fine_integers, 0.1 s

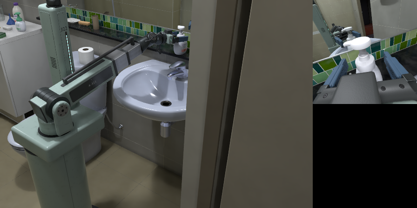R 189 848 1107, 33 94 -11, 94 -33 0, 94. Camera 1131 -682 1713, -51 69 -52, 81 59 0
18903,84777,110655,-15459,-11013,-13860,9399

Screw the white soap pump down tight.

18951,84603,110760,-15760,-11908,-12951,9399
